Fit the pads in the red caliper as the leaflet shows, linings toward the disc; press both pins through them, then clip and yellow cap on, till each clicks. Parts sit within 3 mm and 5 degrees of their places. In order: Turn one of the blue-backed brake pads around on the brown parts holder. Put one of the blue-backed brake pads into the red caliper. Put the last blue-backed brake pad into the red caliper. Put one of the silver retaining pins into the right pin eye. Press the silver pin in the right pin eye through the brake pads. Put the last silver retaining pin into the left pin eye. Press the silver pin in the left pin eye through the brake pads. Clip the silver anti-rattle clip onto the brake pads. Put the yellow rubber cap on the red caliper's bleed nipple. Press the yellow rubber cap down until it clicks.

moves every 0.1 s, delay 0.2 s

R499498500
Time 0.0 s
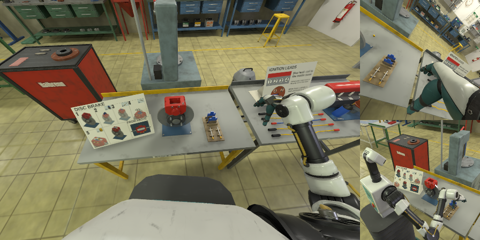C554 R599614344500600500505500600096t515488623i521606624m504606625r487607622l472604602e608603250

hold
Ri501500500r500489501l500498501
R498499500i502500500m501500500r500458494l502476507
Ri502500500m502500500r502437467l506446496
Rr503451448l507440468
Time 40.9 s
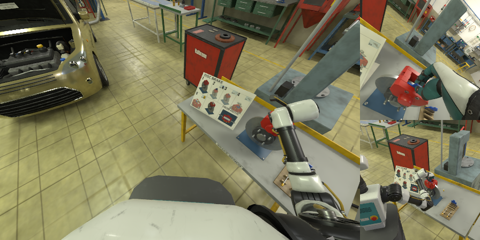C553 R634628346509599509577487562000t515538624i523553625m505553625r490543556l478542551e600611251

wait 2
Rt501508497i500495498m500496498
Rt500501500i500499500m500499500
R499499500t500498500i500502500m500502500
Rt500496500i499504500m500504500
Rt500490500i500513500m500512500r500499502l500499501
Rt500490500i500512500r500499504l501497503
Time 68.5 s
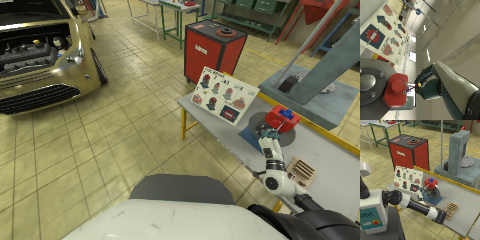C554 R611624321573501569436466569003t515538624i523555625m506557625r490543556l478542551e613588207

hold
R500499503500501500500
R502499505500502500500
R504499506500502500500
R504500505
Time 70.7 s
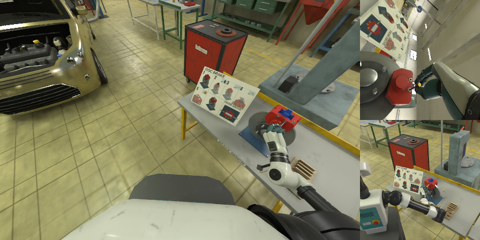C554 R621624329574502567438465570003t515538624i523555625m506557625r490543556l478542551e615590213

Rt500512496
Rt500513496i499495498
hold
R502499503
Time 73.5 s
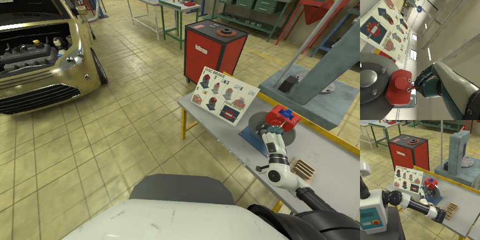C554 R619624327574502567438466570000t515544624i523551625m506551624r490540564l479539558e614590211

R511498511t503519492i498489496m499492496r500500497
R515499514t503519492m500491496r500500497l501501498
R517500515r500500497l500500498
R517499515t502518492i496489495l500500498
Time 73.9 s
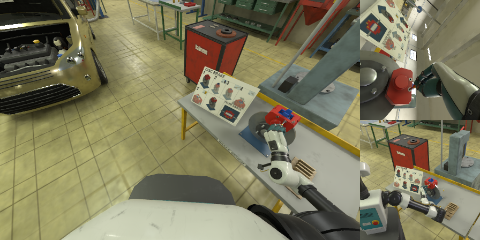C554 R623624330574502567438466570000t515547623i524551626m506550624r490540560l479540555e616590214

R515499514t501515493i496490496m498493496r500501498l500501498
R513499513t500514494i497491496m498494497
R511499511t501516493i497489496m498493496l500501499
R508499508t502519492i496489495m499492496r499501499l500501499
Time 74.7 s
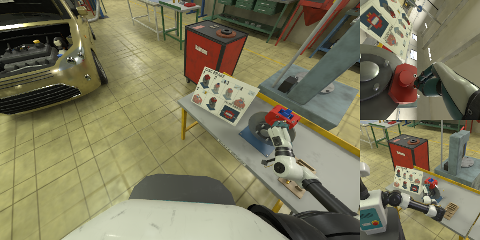C553 R629624335574502567438465570000t517548623i525552626m508549624r490542557l478542551e616591218

R502499505t500507497i497493497m498497498l500500501
R495498500t500496500i500502499m500506500r500500503
R490502492499501499500t499484501i500511500m500515501r500497505l501498505
R487509482498501499500t499480502i501513500m500517502r500498507l501498507
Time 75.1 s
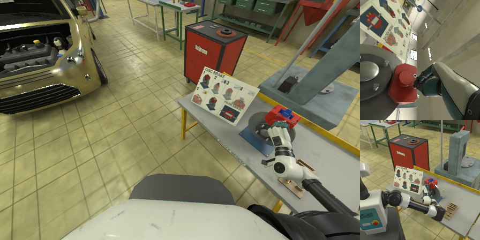C554 R627624334574502567438466570000t516546622i524554626m506551624r490542558l478542552e615591216

R491520471496501498500i499511500m500512501r500499504
R499531464493502497500r500500502l500499503
R507540459491503497500t500498500r500500502
R510542457492502498500
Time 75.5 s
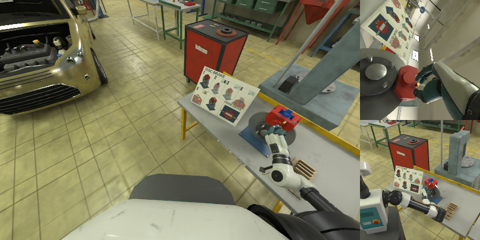C554 R625632323576504565438472573024t515528625i524566625m506566625r490540564l479539559e614590210

R511543456493500498500
R511544454496498499500r500500501
R512544456496497499500
R514545458495498500500
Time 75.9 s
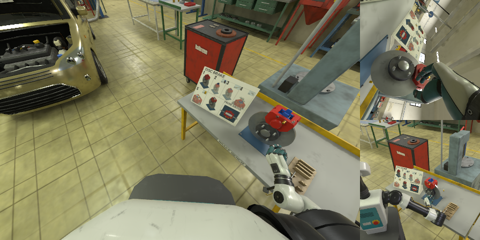C554 R629650305576507564438480576024t515527624i523566625m506567625r490540566l479539559e610590203

R516545459492499499500
R516544458489501499500
R514539460488502499500
R512532463489502499500
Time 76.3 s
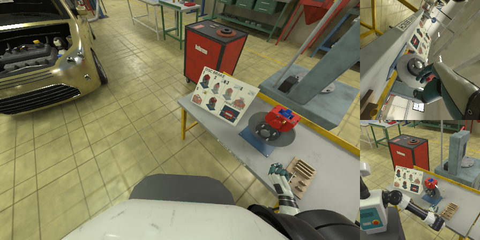C554 R637672285575514564437490577024t515527624i523566625m506567625r490540566l479539559e605595200

R510525470491501499500
R508517480493501500500
R505509489496501500500
R502503496498501500500
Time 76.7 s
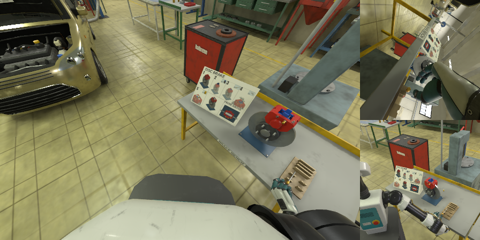C554 R641682274576521561438499578024t515527624i523566625m506567625r490540566l479539559e603597198

hold
hold
hold
hold
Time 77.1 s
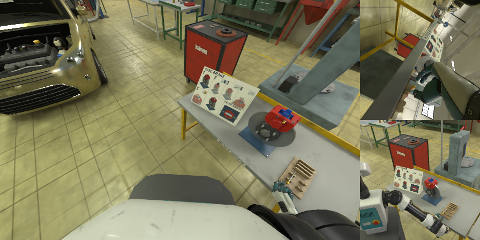C554 R641682273577521560438500579024t515527624i523566625m506567625r490540566l479539559e602598198

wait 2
R503499504
R507500508
R510501510
R510501510
R509501508
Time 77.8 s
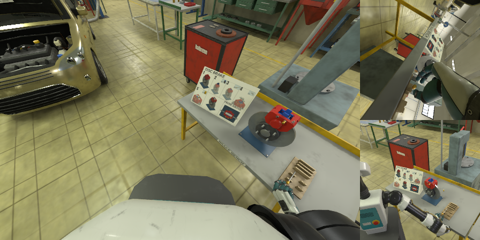C554 R644683275577521561438500579024t515527624i523566625m506567625r490540566l479539559e603599201

R508500508
hold
R501499502
hold
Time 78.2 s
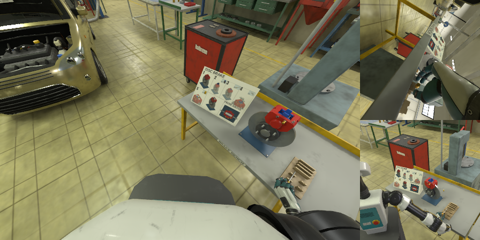C554 R647684278577521561438500579024t515527624i523566625m506567625r490540566l479539559e603600204

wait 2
Rt500505500i500495500m500495500
hold
Rt500505500i500495500m500495500
R499498501t500505500i500495500m500495500
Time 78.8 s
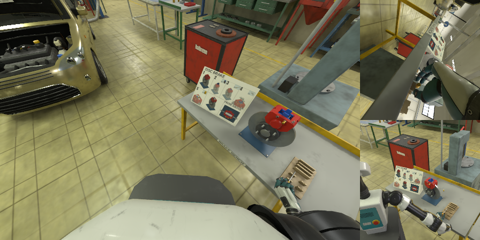C554 R647684278577521561438500579017t515531625i523563626m506563625r490540566l479539559e603600204

Rt500505500i500495500m500495500
Rt500505500i500494500m500495500
Rt500505500i500494500m500495500
Rt500500499i500494500m500500499
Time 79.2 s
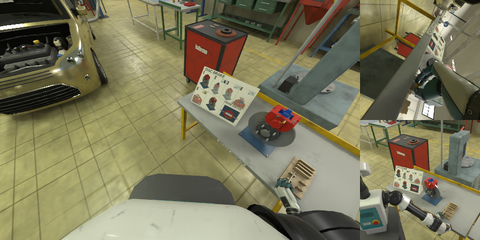C554 R647684278577521561438500579007t515536625i523557626m506558626r490540566l479539559e603600204

Rt500505498i500498499m500498499
Rt501511496i499497497m500495497r500501498l500501498
R499495501t501512497i499497498r500500497l501500497
R499489501r500500497l501500497
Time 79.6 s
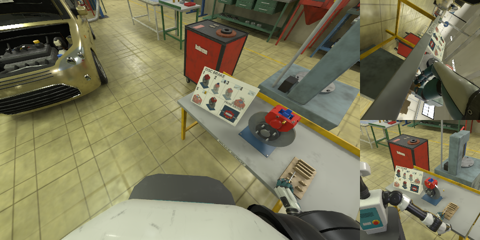C554 R647684278577521561438500579004t515537624i524555626m506557625r490540565l479539559e603600204

R499484501m499494498r500500497l501501498
R499483501t501509497i499495498r500500497l500500498
R499487501m500493497r500500497l500500498
R499492501500500499500
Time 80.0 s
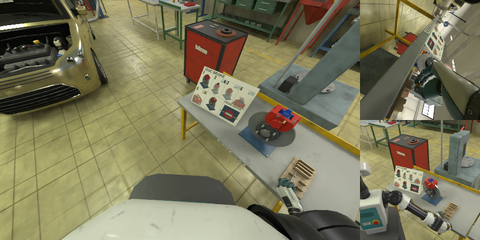C554 R647679278577521560438500579002t516538624i524555625m506557626r490540561l479540555e606596202

Rr500501497l500501498
hold
hold
R497495503r500501498l500501498
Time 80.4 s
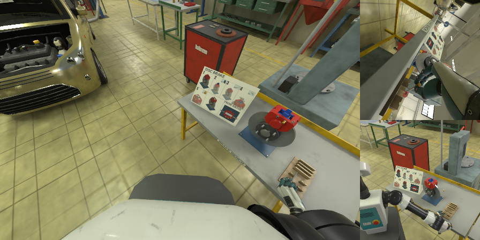C554 R647678278577521560438500579003t516538624i524554625m507557626r490541558l479540553e607594201

R494491507501500500500
R488485515503500499500
R482480523504500498500r499501499
R473475529504499498500
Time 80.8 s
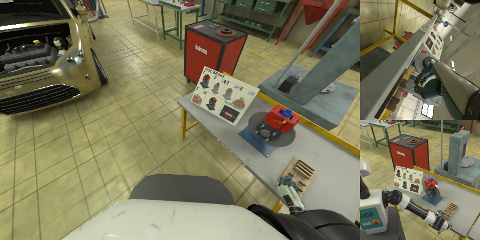C554 R645675280577519561438499579003t516538624i524554625m507557626r490542556l478541551e607593201

R465471532504499499500
R457468533504500499500t500510496m499493496r500501500
R454467532503500499500t500512496i498495498m499492496
R453466529503500498500t500513496i498494498
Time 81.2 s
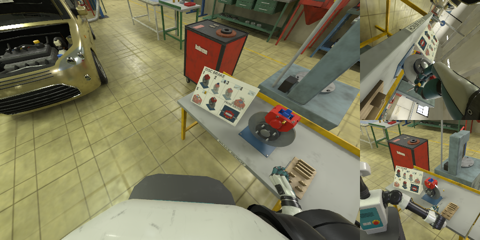C554 R632664293577515562438496578002t516538624i524554625m506557626r490542556l478541551e608591199

R453463528502500498500
R456460528500500498500m500492496
R460458529499500497500
R467457532500499496500
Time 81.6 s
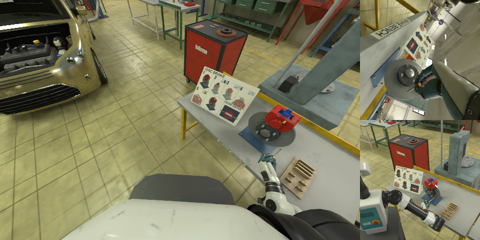C554 R614649304578512562438496579002t516539624i524555625m506557625r490543556l478541551e606592197

R475455537500497496500
R485458539500496496500
R494464537501496496500
R501473531501497497500
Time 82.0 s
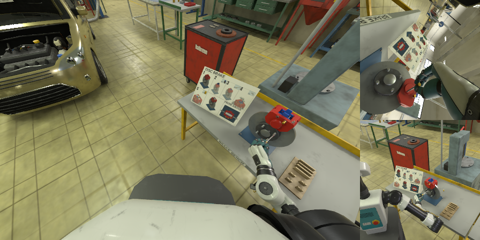C554 R603632318577508564436499577002t516539624i524555625m506557625r490543556l478541551e605597200

R505480524501498498500
R504489515
R502496507
hold
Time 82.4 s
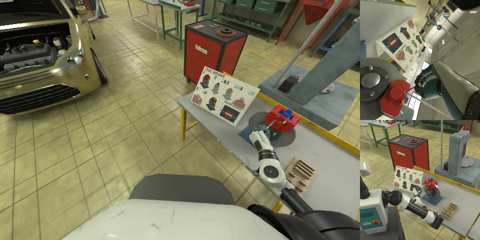C554 R605624328575506566434500575002t516539624i524555625m506557625r490543556l478541551e607598206

hold
hold
R499499501
Rt499512496
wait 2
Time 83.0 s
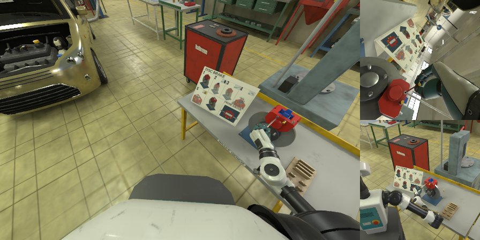C554 R605624328575505566434500575002t516539624i524555625m506557625r490543556l478541551e607598207

R501498502500499500500
R504498504
R505499505
R505499506
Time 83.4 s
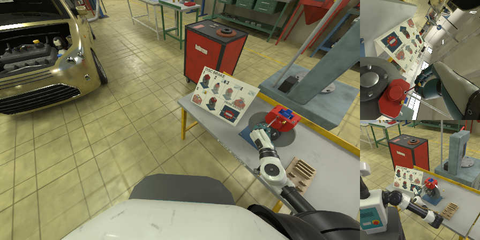C554 R606624329574505567433500575002t516539624i524554625m506557625r490543556l478541551e609596208

R504499506
R504499505
R503498504
R501498503
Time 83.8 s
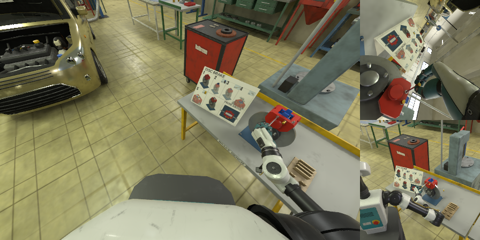C554 R608624331574505567433500575002t516539624i524554625m506557625r490543556l478541551e610595209

hold
hold
hold
R501499503
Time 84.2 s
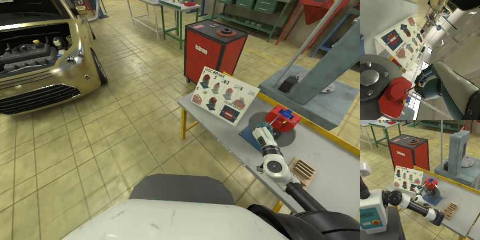C554 R609624331574505567433500575002t516539624i524554625m506557625r490543556l478541551e611595210

R504499505
R507499507
R507499508
R508499508
R508498508
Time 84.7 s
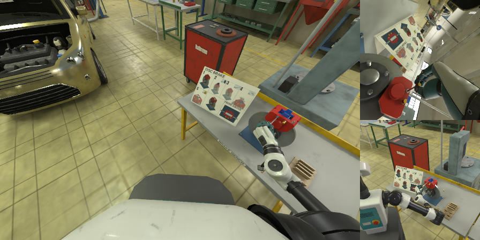C554 R611624333574505567433500575002t516539624i524554625m506557625r490543556l478541551e612594212

R509498509
R509499509500500499500
R507499507
R504499506
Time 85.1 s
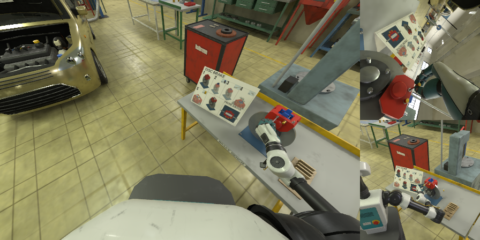C554 R615624336574505567433500574002t516539624i524554625m506557625r490543556l478541551e613594214

R503499504
hold
hold
R500499501t499506498i499497499m500496498
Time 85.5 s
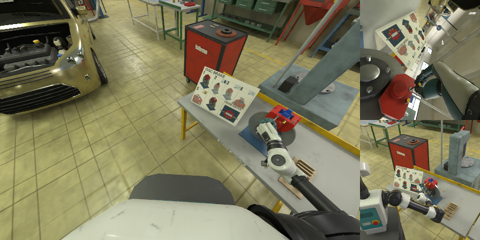C554 R617623337574505567433500574002t516539624i524554625m506557625r490543556l478541551e614594215

R496499499t501500500i500500501m500499500
R491499495t500498500i500502500m500502500
R487498492t500496500i500504500m500504500
R487497493t500493500i500508499m500507500r500499502l500499501
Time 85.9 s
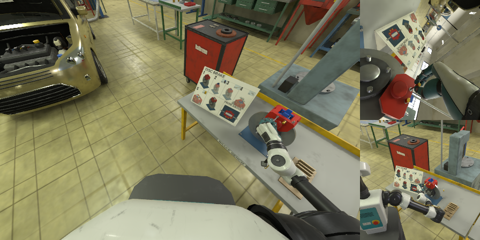C554 R615624336574505567433500575005t516537625i524556626m506558626r490543556l478541551e612594214

R492498496t499494500m500505500r500498504l501497503
Rm500502500r500499503l500498505
Rr500499506
Rl500500502
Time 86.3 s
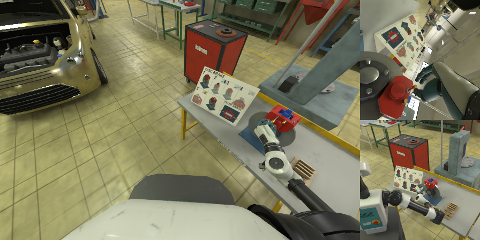C554 R612623334574505567433500575019t515530625i524563625m506564626r490541559l479539554e612595212

Rr500499505l501500502
R498498501r500500502
Rr500500502l501500502
Rl500500502
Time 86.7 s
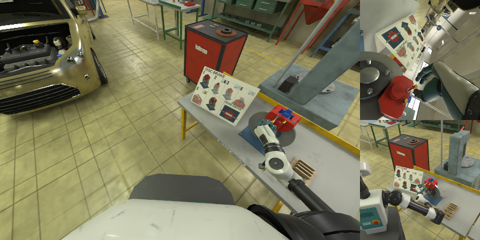C554 R612623334574505567433500575019t515530625i524564625m506564625r490540565l479539557e612595212

hold
Rt500506500i500495500m500495500
hold
Rt500506500i500495500m500494500
Rt500505500i500495500m500494500
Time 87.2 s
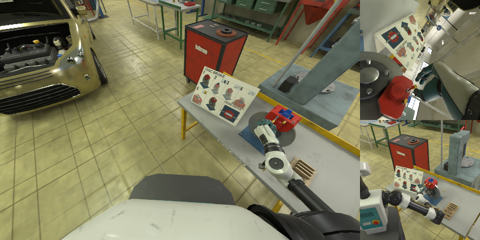C554 R612623334574505567433500575011t515534625i524560625m506560626r490540566l479539559e612595212

Rt500505500i500495500m500494500
Rt500505500i500495500m500494500
Rt500505500i499495500
Rt501507498i499496499m500496498r500500499
